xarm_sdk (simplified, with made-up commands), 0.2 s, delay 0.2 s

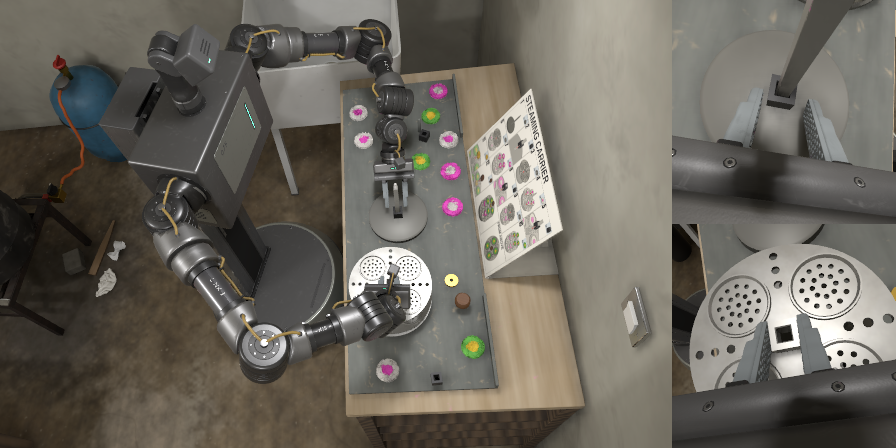R 539 -182 107, -14 69 -71, 98 20 0, 26. L 497 77 58, 18 -66 -73, -97 -26 0, 41. Camera 744 -729 1506, -24 43 -87, 96 26 -14
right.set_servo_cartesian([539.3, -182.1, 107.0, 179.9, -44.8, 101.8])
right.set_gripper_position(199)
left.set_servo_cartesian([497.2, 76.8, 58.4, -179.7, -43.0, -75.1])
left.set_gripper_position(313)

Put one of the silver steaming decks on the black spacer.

right.set_servo_cartesian([528.4, -103.7, 196.7, 180.4, -45.0, 103.4])
right.set_gripper_position(122)
left.set_servo_cartesian([445.2, 172.3, 76.8, -180.1, -36.5, -78.8])
left.set_gripper_position(553)
